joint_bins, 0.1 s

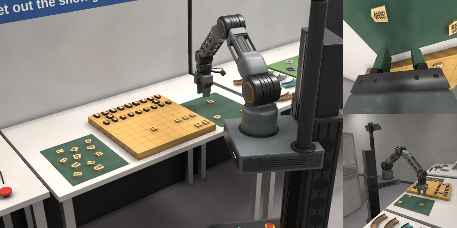R joints 74 48 86 0 46 85, 201 -504 83, 0 0 -100, -35 94 0, 45. Torso joints 495. Base. Camera 518 1542 968, -7 -90 -44, -100 9 -3

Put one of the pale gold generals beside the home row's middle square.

133 139 113 127 132 127 121 128 128 128 128
